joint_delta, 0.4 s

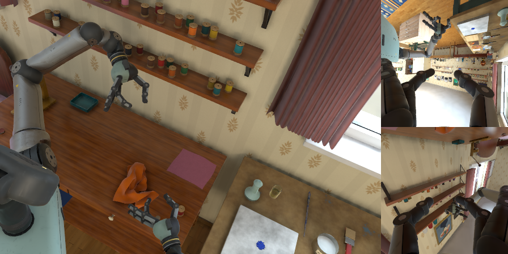R joints 84 40 -117 115 23 18 -17, 446 112 1022, -1 100 4, -100 -1 0, 44, tips 0 -32 145, 23 102 129, 0 30 147, -23 103 129. L joints 20 102 17 99 -69 73 -29, 411 347 1302, 20 -88 -44, 98 21 2, 39, tips 0 29 145, 23 -101 131, 0 -28 147, -23 -102 130. Torso joints 677. Camera 225 -409 2016, 33 61 -72, 93 -33 15

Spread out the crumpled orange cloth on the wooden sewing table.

R499500500500501500499499t500500500i500500500m500500500r500500500 L668538210570496478360501t500501500i500498498m500500500r500500500
